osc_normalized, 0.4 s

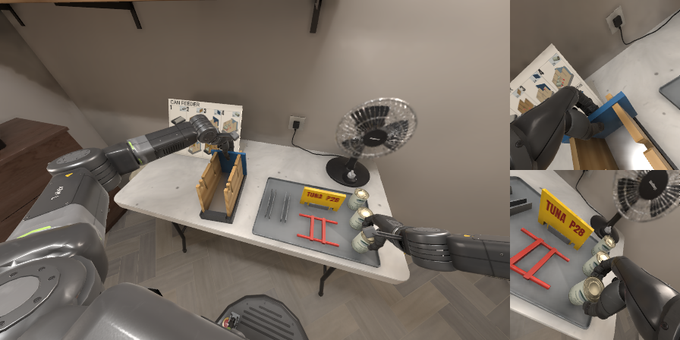R 437 -239 85, 0 0 -100, 100 7 0, 50, tips 15 14 124, 24 79 126, 7 79 125, -10 40 66, -21 39 60. L 589 340 155, 1 -5 -100, -100 -7 0, 10, tips 16 -32 126, 22 -58 127, 4 -56 126, -10 -40 66, -21 -39 59. Base. Head 20 43. Camera 89 29 647, 65 25 -71, 34 -94 -1

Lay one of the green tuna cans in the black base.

[0.002, 0.001, -0.001, 0.000, 0.000, 0.000, 0.34, 0.011, 0.161, -0.042, -0.011, -0.055, -0.012, -0.006, -0.056, -0.022, 0.001, -0.003, -0.020, 0.002, 0.000, -0.021, -0.005, -0.006, 0.239, -0.018, 0.015, -0.013, 0.52, 0.002, 0.050, -0.005, -0.007, -0.064, -0.006, 0.001, -0.065, -0.002, 0.000, 0.000, 0.000, 0.000, 0.000, 0.000, 0.000, 0.000, 0.000, 0.000, 0.000]
